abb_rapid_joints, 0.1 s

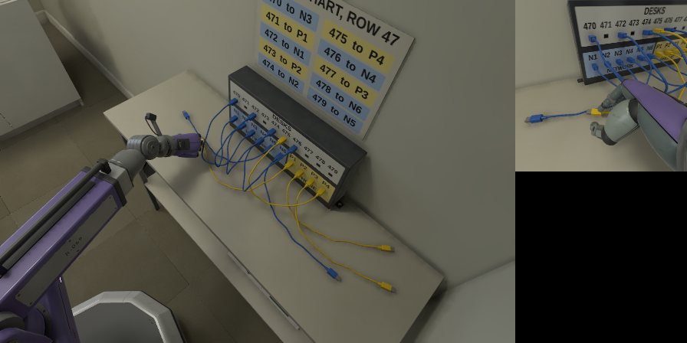R joints -35 85 23 -26 -37 87, 622 366 49, 27 58 -77, 91 -42 0, 8, tips 15 28 121, 15 67 123, 6 37 87, -9 31 78, -19 32 70. Torso joints 542. Base. Camera 419 -312 873, 33 46 -82, 85 -52 5
MoveAbsJ [-34.7,84.6,22.6,-25.9,-36.8,87.5], vmax, fine, tool0;
g_MoveTo 8.4;
Set_thumb [14.9,28.3,121.4];
Set_index [15.3,67.0,122.7];
Set_middle [5.8,36.6,86.5];
Set_ring [-8.7,31.3,77.9];
Set_little [-18.6,32.1,70.3];
Set_torso [542.0];
Set_base [0.0,0.0,0.0];

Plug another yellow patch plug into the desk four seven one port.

MoveAbsJ [-32.1,84.0,17.4,-22.5,-35.1,82.9], vmax, fine, tool0;
Set_thumb [14.6,28.2,121.6];
Set_index [14.6,66.8,122.5];
Set_middle [5.8,36.6,86.6];
Set_ring [-8.4,31.3,77.0];
Set_little [-17.5,32.1,70.0];
